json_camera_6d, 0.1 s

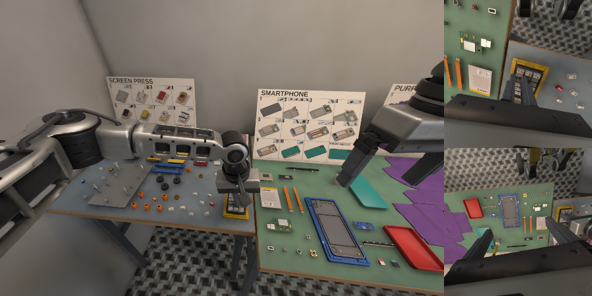R 269 51 253, 0 80 60, -100 2 -3, 110. L 59 165 452, 17 80 58, -98 7 19, 12. Base. Camera 443, 0 -80 -60
{"right": {"position": [0.269, 0.051, 0.253], "rotation": [0.033, 0.602, -0.798, -0.999, 0.019, -0.026], "gripper": 0.110}, "left": {"position": [0.059, 0.165, 0.452], "rotation": [-0.107, 0.599, -0.794, -0.980, 0.073, 0.187], "gripper": 0.012}, "base": [0.000, 0.000, 0.000]}

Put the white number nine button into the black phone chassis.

{"right": {"position": [0.269, 0.051, 0.252], "rotation": [0.033, 0.602, -0.798, -0.999, 0.019, -0.026], "gripper": 0.110}, "left": {"position": [0.058, 0.165, 0.453], "rotation": [-0.107, 0.599, -0.794, -0.980, 0.073, 0.187], "gripper": 0.007}, "base": [0.000, 0.000, 0.000]}
